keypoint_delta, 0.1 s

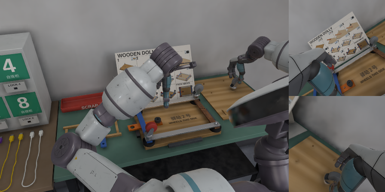R 506 685 1154, 5 100 -3, -25 4 97, 53, tips 21 20 154, 30 94 155, 6 94 154. L 55 559 816, 0 100 0, 25 0 -97, 119, tips 21 14 152, 30 -130 154, 6 -130 154. Base. Camera 771, -1 57 82, 100 3 0

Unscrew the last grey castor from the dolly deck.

R500500500502500493498500506t500498500i500504500m500505500 B500500500
